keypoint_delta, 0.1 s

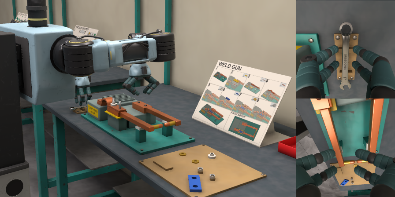R -23 447 1594, 7 99 -15, 91 0 41, 32, tips 19 -24 109, 19 24 109, -19 24 109, -19 -24 109. L -319 570 1946, 0 100 0, -54 0 84, 27, tips 19 22 131, 19 -22 131, -19 -22 131, -19 22 131. Base. Camera 611, 0 27 96, 100 -1 0

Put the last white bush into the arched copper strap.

R561501447498499503494499490t500500500i500500500m500499500r500501500 L500500500497500504502500496t500500500i500499500m500499500r500501501 B500500500
